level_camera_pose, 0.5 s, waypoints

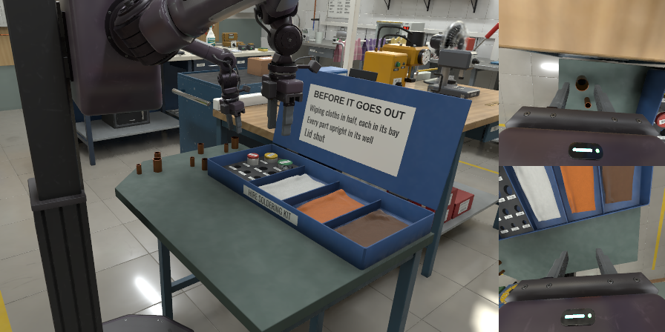R 81 280 952, -1 100 0, 49 0 -87, 53. L -44 477 1586, 14 98 10, 61 0 -80, 47. Base. Camera 562, 1 37 93, 100 -3 0
R520570488499600500549500413053 L489619647514598510561500420047 B500500500

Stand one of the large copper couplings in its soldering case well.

L489631646
